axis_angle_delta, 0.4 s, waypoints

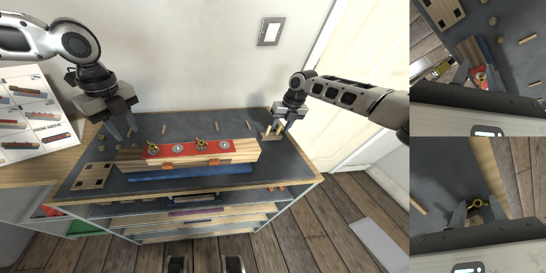R 560 -320 26, 0 -1 -100, -13 -99 1, 46. L 399 219 162, 0 0 -100, 81 -59 0, 38. Base. Head 0 45. Camera 121 0 420, 71 0 -71, 0 -100 0

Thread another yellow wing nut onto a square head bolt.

right position: 0.1 0.0 2.6; rotation: 0.54 0.02 0.84 0.7; gripper: 3.6
base: 0.0 0.0 0.0
